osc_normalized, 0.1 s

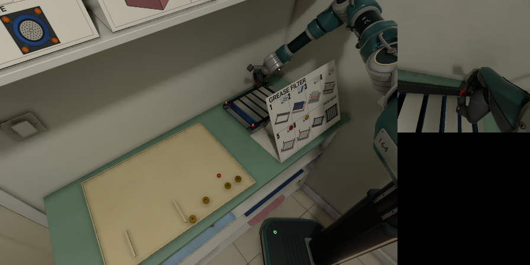R 253 -686 924, 0 0 -100, 20 -98 0, 5, tips 18 32 107, 18 59 108, 6 45 65, -10 42 58, -22 41 52. Base. Camera 479 275 1649, 8 -65 -76, -100 -5 -7

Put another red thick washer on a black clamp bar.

[-0.088, -0.088, -0.002, 0.000, 0.000, 0.000, 1.00, 0.000, 0.000, 0.000, 0.000, 0.000, 0.000, 0.000, 0.000, 0.000, 0.000, 0.000, 0.000, 0.000, 0.000, 0.000, 0.000, 0.000, 0.000]
